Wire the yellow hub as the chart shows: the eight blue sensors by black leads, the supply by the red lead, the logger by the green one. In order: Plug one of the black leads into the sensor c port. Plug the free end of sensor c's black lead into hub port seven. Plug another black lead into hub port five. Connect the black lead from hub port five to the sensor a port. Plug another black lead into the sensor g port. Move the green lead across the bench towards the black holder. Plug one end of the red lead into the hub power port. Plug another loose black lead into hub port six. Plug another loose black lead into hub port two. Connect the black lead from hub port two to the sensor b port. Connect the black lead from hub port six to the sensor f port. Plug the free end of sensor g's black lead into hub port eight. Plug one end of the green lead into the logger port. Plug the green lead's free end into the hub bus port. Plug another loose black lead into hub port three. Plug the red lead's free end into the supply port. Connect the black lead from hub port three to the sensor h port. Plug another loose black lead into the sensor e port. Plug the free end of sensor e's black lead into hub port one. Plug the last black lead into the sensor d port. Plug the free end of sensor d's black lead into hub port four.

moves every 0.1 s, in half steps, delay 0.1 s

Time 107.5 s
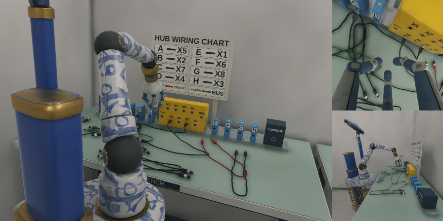C518 R493597566514594531590501457028t500478647i519511646m481511647e459522472

B490541501
B491539501
B492536501
B493532500
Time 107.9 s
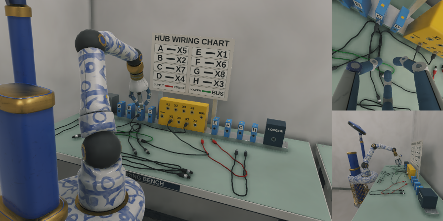C518 R477597572514594531590501457028t500478647i519511646m481511647e442522478

B494526500
B496517500
B498508500
hold
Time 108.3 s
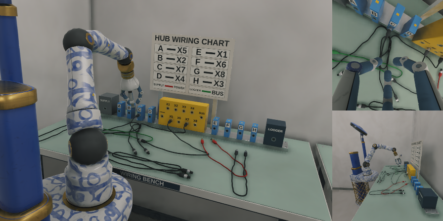C518 R468597576515594531590500457028t500478647i519511646m481511647e432522482

hold
hold
hold
hold
